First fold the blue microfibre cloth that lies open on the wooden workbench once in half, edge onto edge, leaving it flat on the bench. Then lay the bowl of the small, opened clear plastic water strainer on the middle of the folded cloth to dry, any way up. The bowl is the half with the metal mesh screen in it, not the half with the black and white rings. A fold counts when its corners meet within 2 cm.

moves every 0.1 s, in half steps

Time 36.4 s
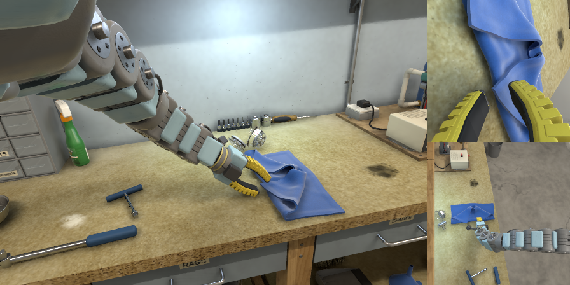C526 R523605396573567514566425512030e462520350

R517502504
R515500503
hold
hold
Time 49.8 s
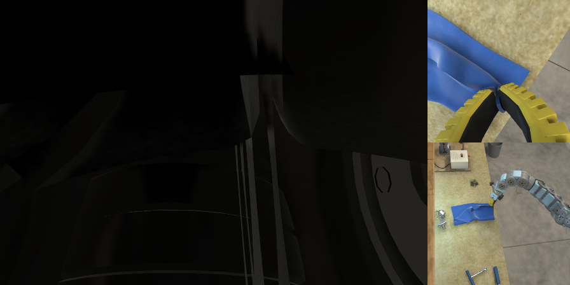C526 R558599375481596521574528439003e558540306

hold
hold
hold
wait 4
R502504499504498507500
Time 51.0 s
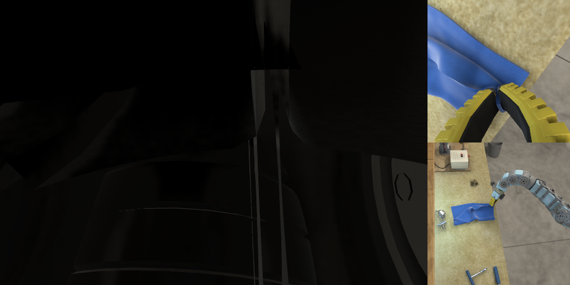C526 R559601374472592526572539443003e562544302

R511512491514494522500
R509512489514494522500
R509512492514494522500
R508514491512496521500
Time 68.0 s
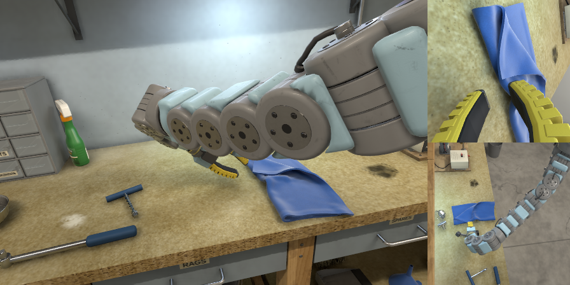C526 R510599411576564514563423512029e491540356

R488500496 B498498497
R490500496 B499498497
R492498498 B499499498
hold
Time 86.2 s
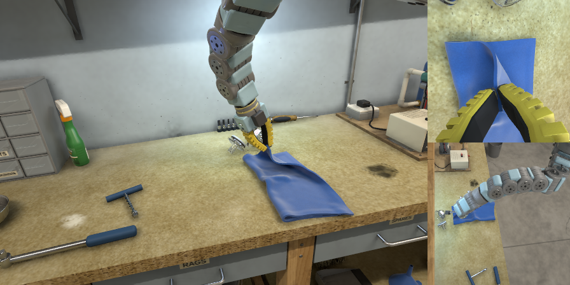C526 R531593428534594508581466548000e517493382

R518496520486484524500e564478536
R522498520486486524500e564482536
R518498520488486524500e562484536
R516500518490484524500e562488534
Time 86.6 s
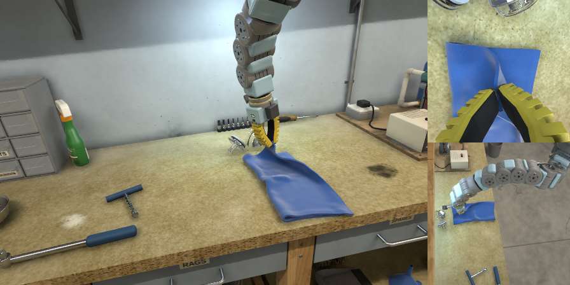C526 R535592432517599502579485560000e530489389

R516500520490484524500e560494532
R518502520492486524500e556500530
R518506520494486524500e554506528
R516510520494486524500e550512526
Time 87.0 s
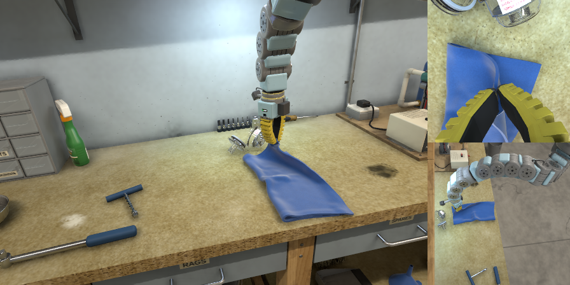C526 R539593437500600497572502569000e542489396

R518514516496486522500e546520522
R514516514496486520500e538528518
R514518514496488520500e532534516
R512514518496490520500
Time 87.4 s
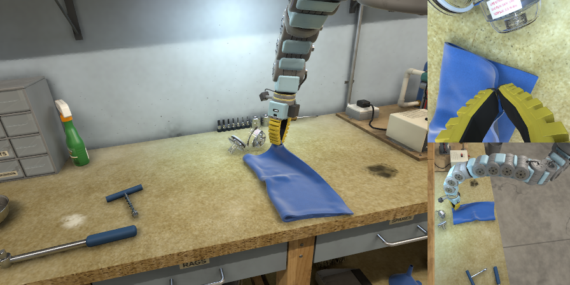C526 R542596440486599494565514575000e551495400

R510514514496490516500
R512514510498490514500
R508510510498492512500
R504508504498496508500
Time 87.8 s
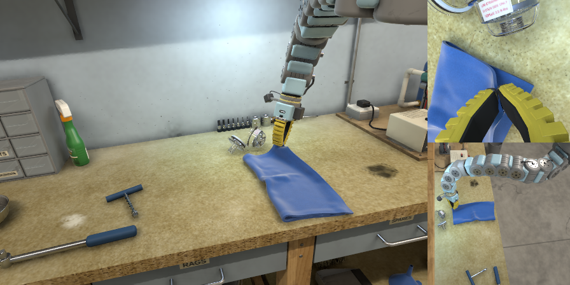C526 R544599442476596489556523579000e557501404

hold
hold
hold
hold
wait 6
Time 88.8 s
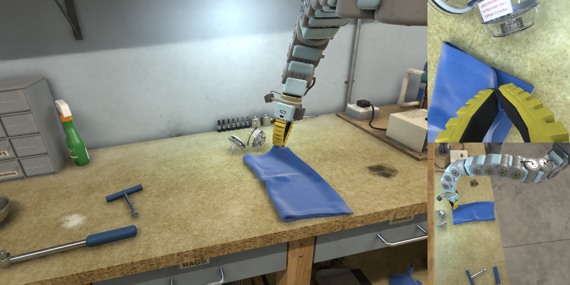C526 R544599443475596489556523579000e558502404

hold
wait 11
R504504504500498502500
R506508508500498504500
R510512510500496506500
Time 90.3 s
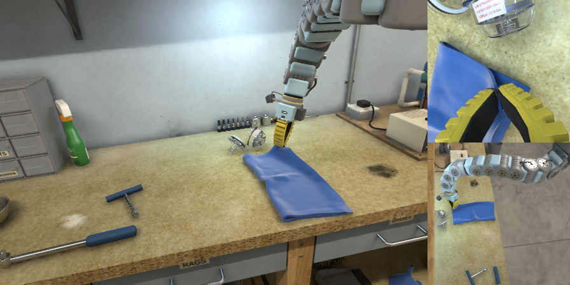C526 R545600444473596489555525580000e559504405

R508514512500494506500
R510516512500496506500
R508514514500496508500
R510516514500496508500
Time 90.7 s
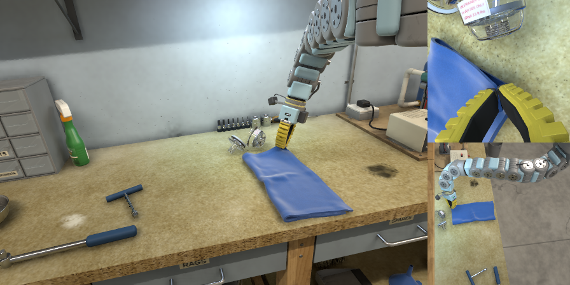C526 R547604446469594487550528582000e563512405

R510516514500496508500
R508512510500496508500
R506510506500496506500
R502506506
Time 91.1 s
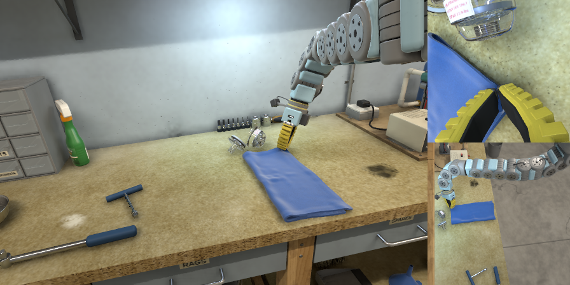C526 R549606449466593485546530583000e570521406

hold
hold
hold
hold
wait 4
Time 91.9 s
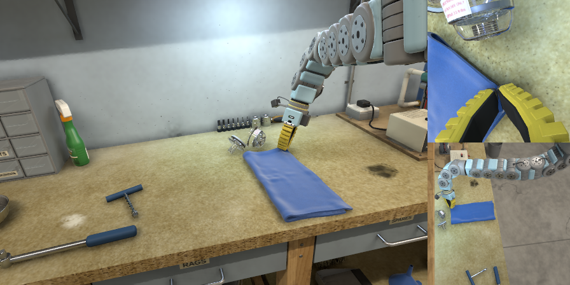C526 R549606449466593486547530583000e571522406

R498498498500500500514
R498496496500500500526
R498496496
R500496496500500500503
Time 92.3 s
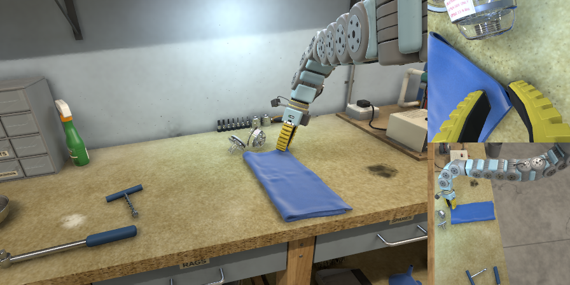C526 R549606448466593486547530583027e570521405

R502490500
R508484504
R514476506500504500500
R518470504502510500500
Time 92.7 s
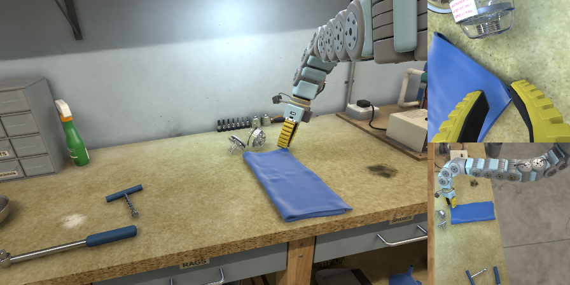C526 R550602449465593487548530583031e570519405

R522466504504514500500
R520466500502516502500e498466484
R520466496500518500500
R518470494500516498500
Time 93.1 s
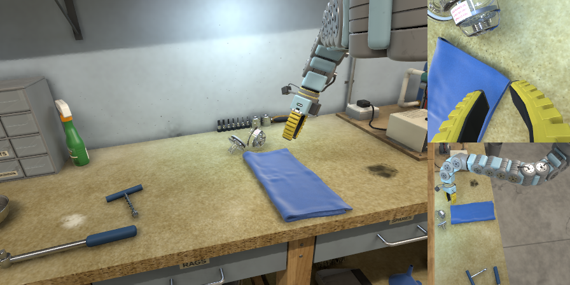C526 R555595448463593493557528577031e569511402

R508478500500510500500
hold
hold
R500500500
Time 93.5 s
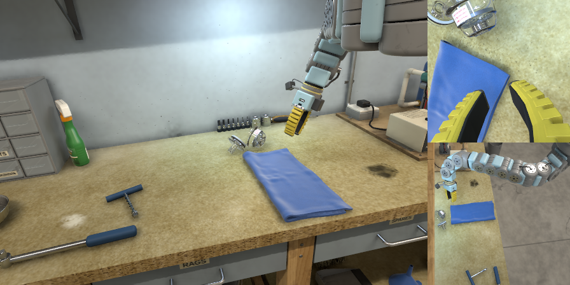C526 R556592448463593495561528574031e569508401

R500500498
R500498492496502496500
R500498486492504492500
R500498482488506488500
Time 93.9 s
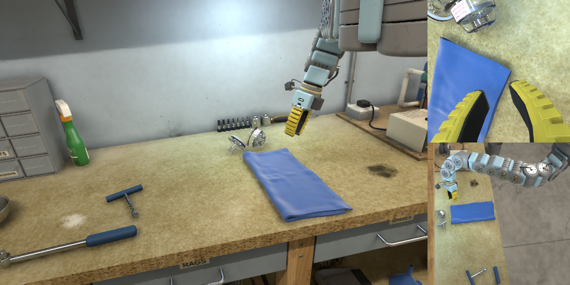C526 R556592446466594492563529572031e568507400

R500498476488508488500
R500496472486508486500
R498496468484508484500
R496496466484510484500
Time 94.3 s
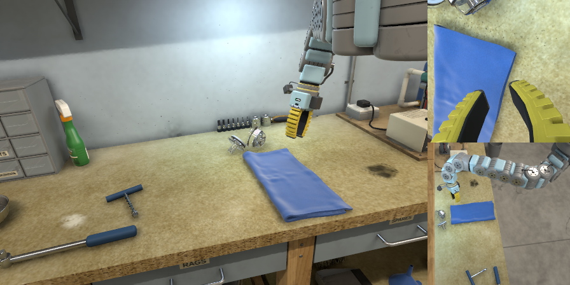C526 R556591440476596484571529564031e562507399

R496498464484510484500
R498498460482510482500e470490496
R498500456482512482500e470478502
R496498452480512482500e472474502
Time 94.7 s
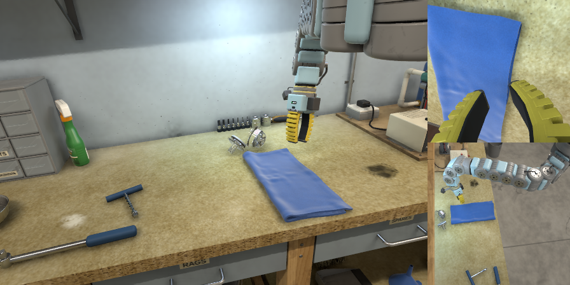C526 R556591430486595473580527553031e556505397

R496498448480510480500e472476502
R498500444480510480500e472484500
R496498444480512480500e478482500
R496498440480512480500
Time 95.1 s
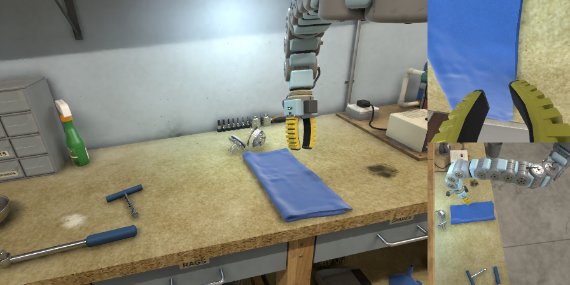C526 R555592418497592460588521542031e551500397

R492496438480512482500
R492500434480512480500e480494494
R492508428480512480500
R486506426480512482500e478506488
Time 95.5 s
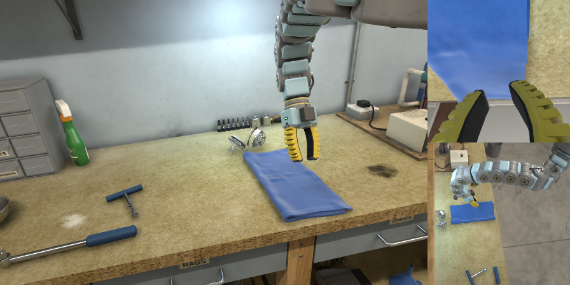C526 R553592405505586449593514533031e545499394

R490508426480512482500
R494512426480510482500e488510496
R494514430480510484500
R496512438482510484500e490518498
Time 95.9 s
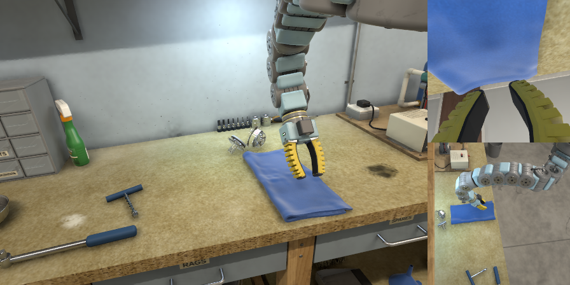C526 R551595387511575435597504522031e542502392

R496516442484508486500
R496520452490506492500
R500528456
R502530462
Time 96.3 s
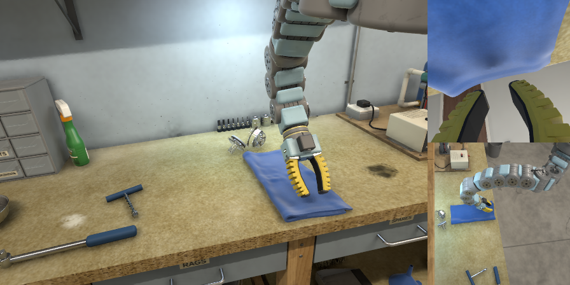C526 R551600376513571430598500519031e540506390

R500530468
R500518482
hold
hold
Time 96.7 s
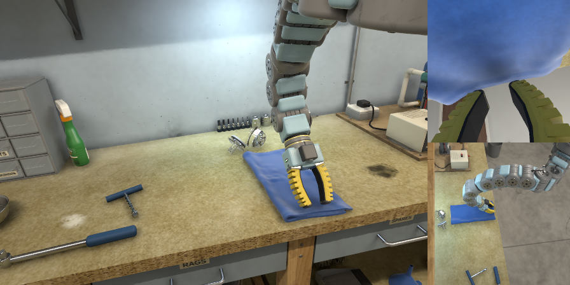C526 R551604373513571431598500519031e541508389

hold
R500504500
R500508500
R500510500
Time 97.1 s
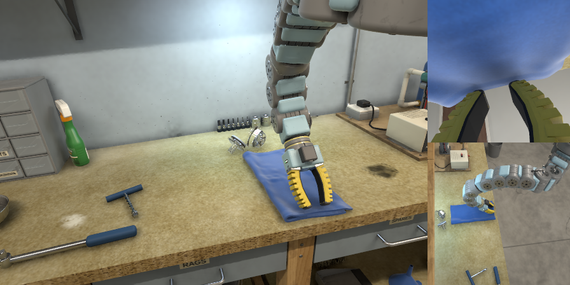C526 R551605373513571430598500519031e541509389

R502510500
R502508500
R500504500
R496502500
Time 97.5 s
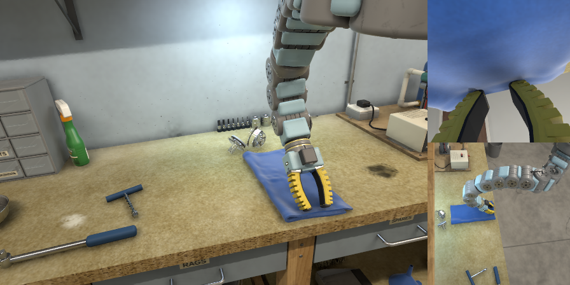C526 R551606373513571431598500519031e541511389

R494500498
R492500498
R492500498
hold
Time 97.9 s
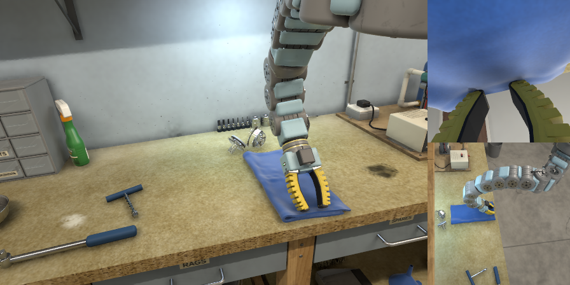C526 R549606372513571431598500519031e540510389

hold
hold
R500496500
R500492500
R496494500
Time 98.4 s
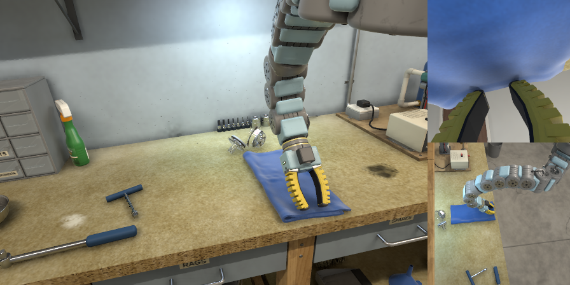C526 R549605372513571431598500519031e540509389

R490498498
R486500496
R484500496
R482500498
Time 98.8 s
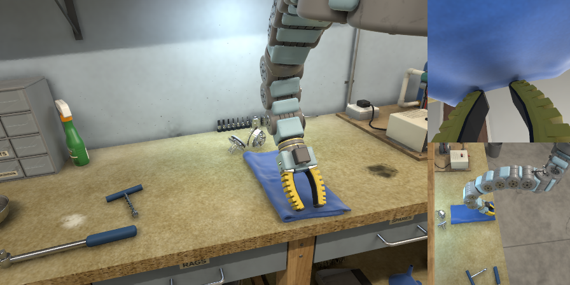C526 R547605372513571431598500519031e538509389

R482500498
R482502496
R484502496
R486500496
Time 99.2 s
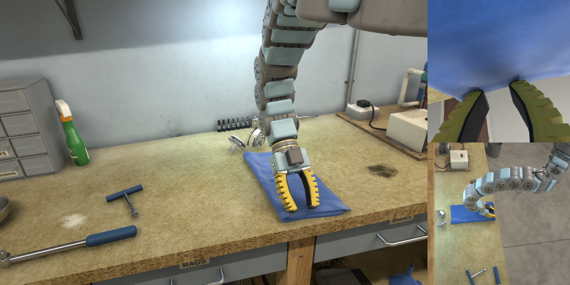C526 R543605371513571431598500519031e535509388

R488498498
hold
R498500500
hold
hold
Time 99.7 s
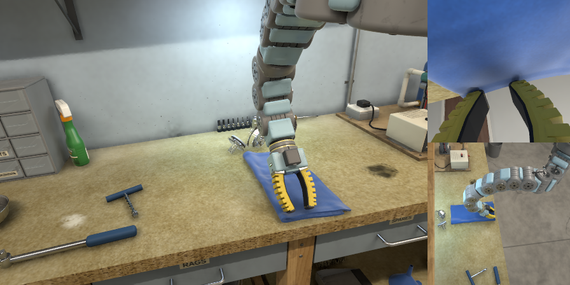C526 R541605371513571431598500519031e534509388

R496500500
R492502498
R490500498
R490500498
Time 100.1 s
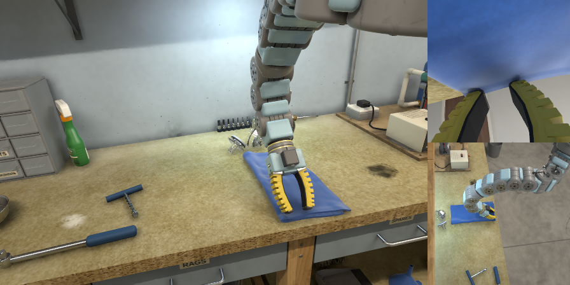C526 R540605371513571431598500519031e533509388

R490500498
R490500496
R490500498
R492500500
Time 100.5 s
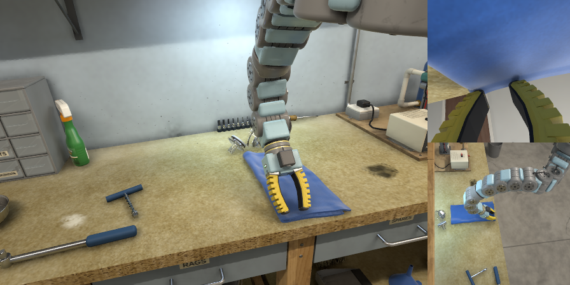C526 R538605370513571431598500519031e532509387

R496500500
hold
hold
R500492502
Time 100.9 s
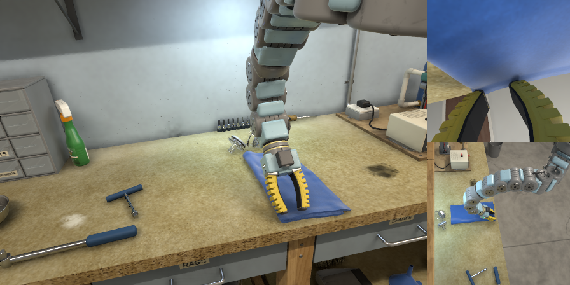C526 R537605370513571431598500519031e531509387

R500484502
R502480504
R506484502500500500506
R508488502498500502500
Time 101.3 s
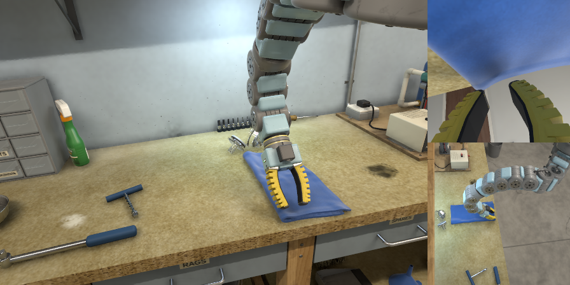C526 R538601371513571431598500519038e533506387

R512492500498500504506
R518494500498500504500
R524494498498500504508
R530496498498500506500
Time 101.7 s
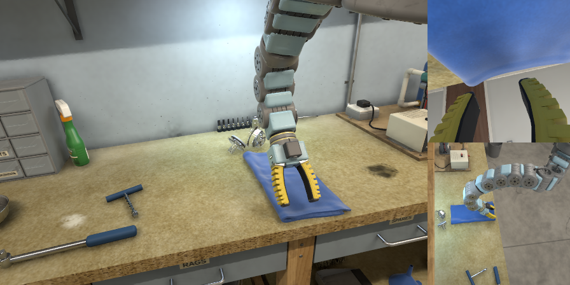C526 R541600371511571430598504519052e537504388

R534496498498500506509
R538496498500500506500
R540496498500500506508
R540498500498500506500e544494512
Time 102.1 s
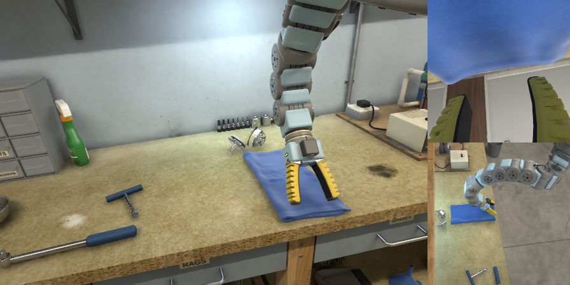C526 R549599370507571430598509518069e546503388

R538498500498500504508e548494516
R536498502498500504500
R532498500498500506504
R528500502
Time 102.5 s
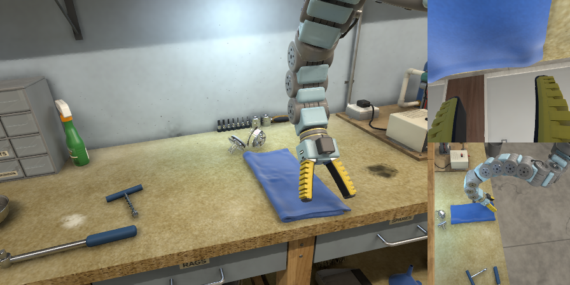C526 R557599370504570429597513518080e556502391

R526504502498500502500
R524514504
R520522504
R514522502
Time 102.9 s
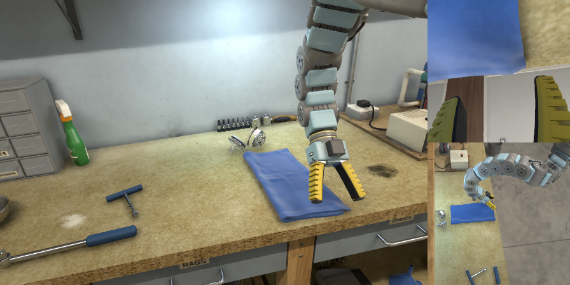C526 R562601371503570428597514518081e558505392

R506520502
R504520500502500500500
R502518500
R500510502
